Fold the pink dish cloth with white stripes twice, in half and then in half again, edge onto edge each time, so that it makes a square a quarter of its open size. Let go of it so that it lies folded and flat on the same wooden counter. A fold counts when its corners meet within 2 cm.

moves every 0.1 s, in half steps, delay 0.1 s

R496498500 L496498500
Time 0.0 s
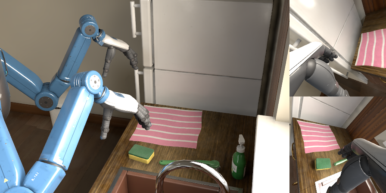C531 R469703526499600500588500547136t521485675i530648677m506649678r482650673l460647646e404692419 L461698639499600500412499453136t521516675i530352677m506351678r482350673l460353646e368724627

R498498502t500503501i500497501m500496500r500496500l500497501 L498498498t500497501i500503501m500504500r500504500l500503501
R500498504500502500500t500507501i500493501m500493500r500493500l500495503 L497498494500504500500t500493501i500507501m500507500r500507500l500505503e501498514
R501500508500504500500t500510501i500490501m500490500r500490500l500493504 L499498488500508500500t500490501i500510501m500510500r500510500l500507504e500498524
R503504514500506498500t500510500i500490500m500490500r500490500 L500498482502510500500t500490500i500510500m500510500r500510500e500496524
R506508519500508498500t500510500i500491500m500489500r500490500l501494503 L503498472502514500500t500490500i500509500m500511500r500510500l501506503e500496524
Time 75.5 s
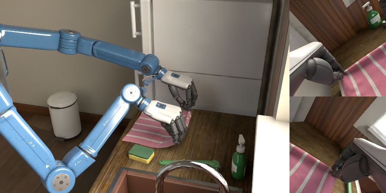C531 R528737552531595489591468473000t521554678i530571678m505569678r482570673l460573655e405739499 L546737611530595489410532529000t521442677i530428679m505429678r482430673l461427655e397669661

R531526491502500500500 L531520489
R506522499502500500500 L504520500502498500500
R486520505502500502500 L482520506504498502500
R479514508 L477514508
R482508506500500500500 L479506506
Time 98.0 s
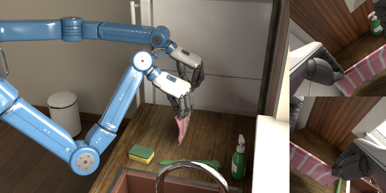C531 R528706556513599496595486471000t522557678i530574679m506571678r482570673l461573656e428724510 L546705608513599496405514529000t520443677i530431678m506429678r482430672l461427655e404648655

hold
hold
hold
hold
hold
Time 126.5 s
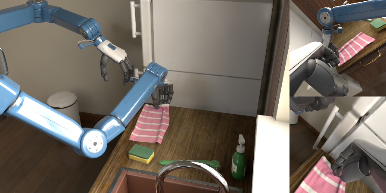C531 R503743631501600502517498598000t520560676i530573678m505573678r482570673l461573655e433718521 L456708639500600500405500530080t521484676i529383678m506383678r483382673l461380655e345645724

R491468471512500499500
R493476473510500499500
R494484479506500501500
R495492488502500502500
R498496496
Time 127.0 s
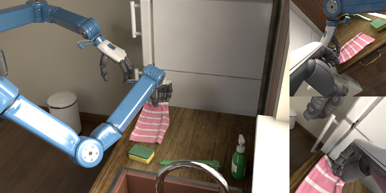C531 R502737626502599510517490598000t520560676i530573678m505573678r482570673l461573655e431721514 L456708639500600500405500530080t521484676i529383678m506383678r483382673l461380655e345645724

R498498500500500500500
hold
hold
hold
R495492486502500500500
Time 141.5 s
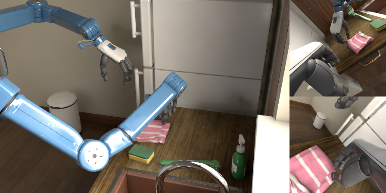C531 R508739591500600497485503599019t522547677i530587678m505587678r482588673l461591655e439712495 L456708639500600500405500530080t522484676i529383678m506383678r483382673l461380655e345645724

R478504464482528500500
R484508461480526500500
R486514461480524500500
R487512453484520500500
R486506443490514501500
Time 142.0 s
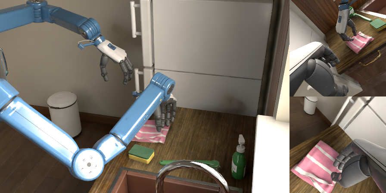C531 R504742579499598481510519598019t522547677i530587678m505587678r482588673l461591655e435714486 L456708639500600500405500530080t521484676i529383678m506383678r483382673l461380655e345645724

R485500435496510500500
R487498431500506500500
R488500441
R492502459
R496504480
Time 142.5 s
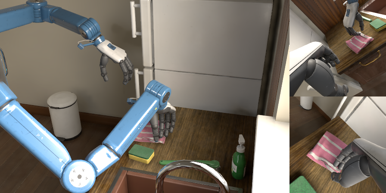C531 R502743563498598480514520597019t522547677i530587678m505587678r482588673l461591655e430715473 L456708639500600500404500530080t522484676i529383678m506383678r483382673l461380655e345645724

R498506496
R498504500
hold
R496490500
R494482501
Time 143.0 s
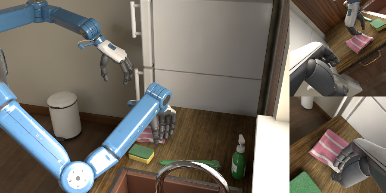C531 R502744563497598480514520597019t522547677i530587678m505587678r482588673l461591655e430715472 L456708639500600500405500530080t521484676i529383678m506383678r483382673l461380655e345645724

R492472501
R484466504
R467466509
R449474513e493510509
R437486516
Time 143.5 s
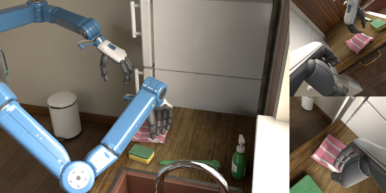C531 R495737564498598480514520597019t522547677i530587678m505587678r482588673l461591655e429715472 L456708639500600500405500530080t521484676i529383678m506383678r483382673l461380655e345645724

R435496517
R437504516
R443510514
R463522508
R482530502
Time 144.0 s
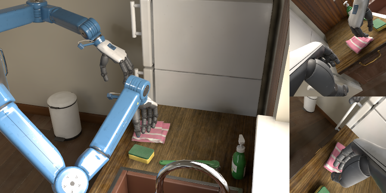C531 R481739568498598480515520597019t522547677i530587678m505587678r482588673l461591655e423720470 L456708639500600500405500530080t522484676i529383678m506383678r483382673l461380655e345645724

R494528501
R498522500
R498514500
hold
R496492500
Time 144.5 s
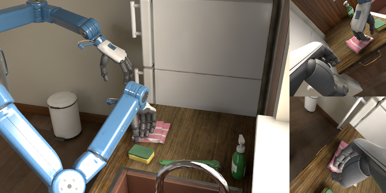C531 R480745568497598480514521597019t522547677i530587678m505587678r482588673l461591655e421721469 L456708639500600500405500530080t521484676i529383678m506383678r483382673l461380655e345645724

R496478500
R498462500
R500450498t500498500i500502500m500502500r500502500l500502500
R500446496504504500500t500497500i500503500m500503500r500503500l500503500
R503446494508508499500t500498500i500501500m500501500r500501500l500501500e507496505
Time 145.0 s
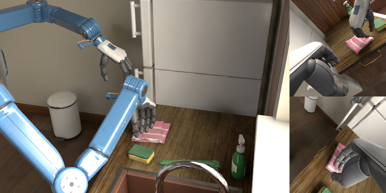C531 R480735567498598481516519597022t521545677i530588678m505589678r482589673l461592655e424718469 L456708639500600500405500530080t521484676i529383678m506383678r483382673l461380655e345645724

R509452487510508499500t500496500i500504500m500504500r500503500l500503500e502500500
R512456481510508497500t500498500i500501500m500502500r500501500l500501500
R518460476510508497500t500495500i500505500m500505500r500505500l500505500
R522466476510508499500t500498500i500501500m500501500r500502500l500502500
R518476482508506499500t500496500i500504500m500504500r500504500l500504500
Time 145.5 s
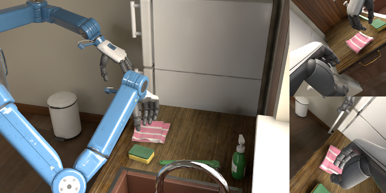C531 R485724563498600491523509597032t521540677i530593678m505593678r482594673l461597655e424717466 L456708639500600500405500530080t521484676i529383678m506383678r483382673l461380655e345645724

R511486489504504500500t500496500i500504500m500504500r500504500l500504500
R503494494
R498496498
hold
hold
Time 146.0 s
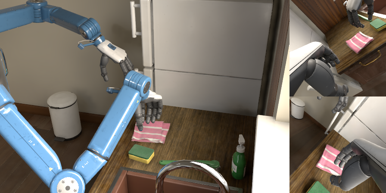C531 R487722561498600493525507597039t521536677i530597678m505597678r482598673l460600655e424717465 L456708639500600500405500530080t521484676i529383678m506383678r483382673l461380655e345645724

R485498512506500497500t500499500i500501500m500501500r500501500l500501500
R470502525514500497500t500497500i500503500m500503500r500503500l500503500
R452510539521500494500
R443518548527500491500e429556509
R447530550531500491500e411562511
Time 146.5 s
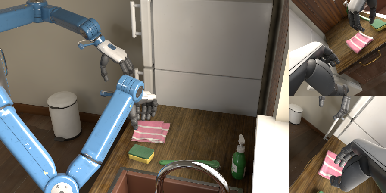C531 R478724570503600508525492596045t521534677i530600678m505600678r482601673l460603655e413725465 L456708639500600500405500530080t521484676i529383678m506383678r483382673l461380655e345645724

R454542545533500491500e402560508
R467558535527500493500e406550505
R479568526521500494500e418540508
R491560515512500497500e447526509
R503546506
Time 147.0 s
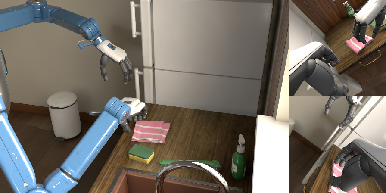C531 R471739580508595530524469592045t521533677i530600678m505600678r482601673l460603655e391737466 L456708639500600500405500530080t522484676i529383678m506383678r483382673l461380655e345645724

R510524499
R512506499
R512498497
R510496497
R508498497
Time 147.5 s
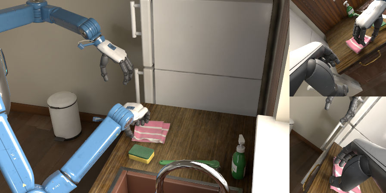C531 R475742579508595530524469592045t521533677i530600678m505600678r482601673l460603655e391737466 L456708639500600500405500530080t521484676i529383678m506383678r483382673l461380655e345645724

R506498499
hold
R498496500
R494490501
R490480501
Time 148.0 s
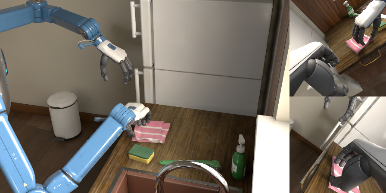C531 R476742579508595530524469592045t521533677i530600678m505600678r482601673l460603655e392737467 L456708639500600500405500530080t521484676i529383678m506383678r483382673l461380655e345645724

R484460504492504501500
R481444506484508504500t500498500i500501500m500501500r500501500l500502500
R480440504482512506500t500496500i500503500m500503500r500503500l500503500e553484523
R481446496483514508500t500499500i500501500m500501500r500501500l501501500e551486525
R485452489483514508500t501496500i500504500m500504500r500504500l501503500e548484521
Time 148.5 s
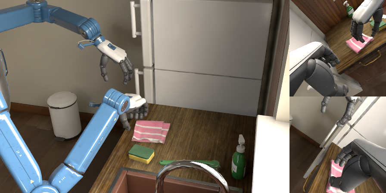C531 R471729579506598517533482593050t521531676i530602678m505602678r482603673l461605655e401734469 L456708639500600500405500530080t522484676i529383678m506383678r483382673l461380655e345645724

R488456485485514508500t501499500i500502500m500501500r500501500l500502500
R490460483486512505500t500495500i500505500m500504500r500505500l500505500
R490466481486510505500t500499500i500501500m500501500r500501500l500501500
R492472481488510505500t500496500i500504500m500504500r500504500l500504500
R494476481490508505500t500499500i500501500m500501500r500501500l500501500
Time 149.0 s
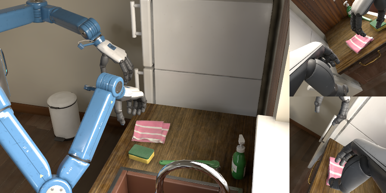C531 R469720573502600505545495589057t521527676i530606678m505606678r482607673l461610655e410729471 L456708639500600500405500530080t521484676i529383678m506383678r483382673l461380655e345645724

R494482484492506503500t500495500i500504500m500504500r500504500l500504500
R497486488494504503500t500494500i500505500m500505500r500505500l500505500
R497492494496502502500t500495500
Ri500502500
hold
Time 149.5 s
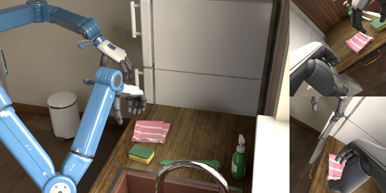C531 R469718571500600500548500588070t521521676i530612678m505612678r482613673l461616655e413728471 L456708639500600500405500530080t521484676i529383678m506383678r483382673l461380655e345645724

hold
R500512496496496500500t500503500i500498500m501497499r500498500
R503528492492494503500t500506500i500495500m501494499r500495500l500497500
R507544487488490505500t500509500i500492500m500491500r500491500l500493500
R509554485486486505500t500511500i500490500m500490500r500490500l500490500e504496496
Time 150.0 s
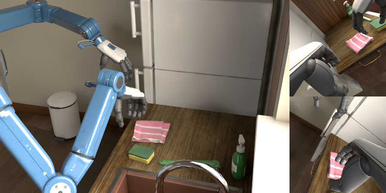C531 R470724569498600494543506590059t521526677i530607678m506606678r482608673l461612655e414727470 L456708639500600500405500530080t522484676i529383678m506383678r483382673l461380655e345645724

R509556485487486507500t500505500i500494500m500500501r500495500
R509554487487486507500t500502500i500498500m500500499r500495500l500493500
R513550491486484505500t500499500i500499500m500498500r500498500l500500499
R514544497490482503500t500502500i500496500m500495500r500497500l500498500
R514532499494486501500t500504500l500498500
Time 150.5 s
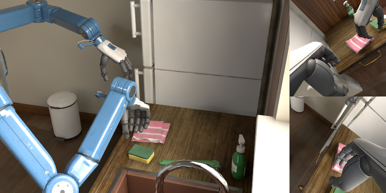C531 R473738565494598481529520594047t521532677i530600678m506600678r482600673l461604655e416724469 L456708639500600500405500530080t521484676i529383678m506383678r483382673l461380655e345645724

R514520499494490501500t500503500i500499500m499500500
R518510498496494500500t500507499i500497500m500498500l500498500
R524506498498496498500t500499500i499500500m500499500r500499500
R532502495t500503500i500497500m500498500r500496500l500496500
R536500494t500498500i500501500r500499500l501500500
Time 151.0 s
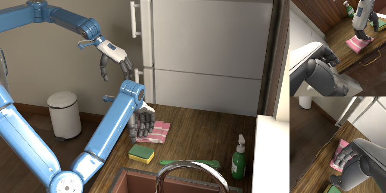C531 R480742564495597477523523595039t521536676i529596678m506598678r482597673l461600655e420722470 L456708639500600500405500530080t521484676i529383678m506383678r483382673l461380655e345645724

R536498494502500500500r500501500l500501500
R533498493
R531498493
R533498493
R534496495e514494517
